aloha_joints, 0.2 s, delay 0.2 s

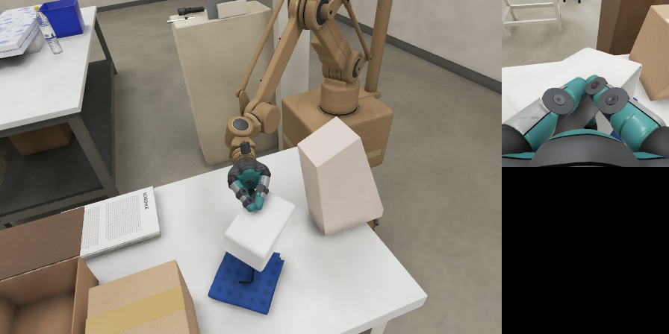R joints 58 44 131 69 51 43, 556 -550 202, 95 -15 -28, -27 -84 -47, 0, tips 0 -7 118, 9 5 119, -12 7 121. Torso joints 55. Camera 1043 -677 737, -74 20 -64, 33 94 -9
[1.016, 0.773, 2.289, 1.204, 0.890, 0.751, 0.00, 0.000, -0.007, 0.118, 0.009, 0.005, 0.119, -0.012, 0.007, 0.121, 0.055]

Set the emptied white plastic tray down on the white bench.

[1.050, 0.616, 2.253, 0.932, 0.858, 0.718, 0.03, 0.000, 0.009, 0.105, -0.011, -0.007, 0.100, 0.013, -0.007, 0.098, 0.055]
